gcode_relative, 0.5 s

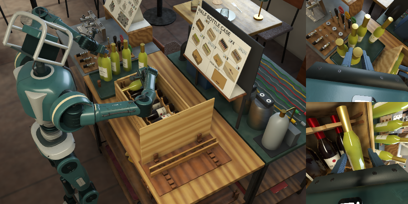R 559 24 162, 8 63 -77, 9 76 64, 64. L 476 272 270, 64 27 -72, 38 -92 0, 26. Base. Camera -240 -1199 1483, 41 56 -72, 81 -59 0

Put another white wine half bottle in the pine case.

T1 G91 G1 X-6.3 Y-12.8 Z131.6 A-1.7 B14.2 C-14.0 S84.1
T2 G91 G1 X3.5 Y-23.7 Z113.2 A-6.9 B-3.7 C1.4 S16.2
